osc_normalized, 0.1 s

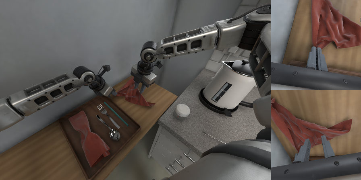R 458 -190 74, 14 11 -98, -90 -39 -17, 30. L 516 -65 32, 21 -47 -86, -92 -40 0, 2. Base. Head -22 45. Camera 115 -31 441, 66 -27 -71, -38 -93 0

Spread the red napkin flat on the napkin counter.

[0.000, 0.002, -0.001, -0.003, -0.007, 0.020, 0.46, 0.000, 0.000, 0.000, 0.000, 0.000, 0.000, 0.99, 0.000, 0.000, 0.000, 0.000, 0.000]
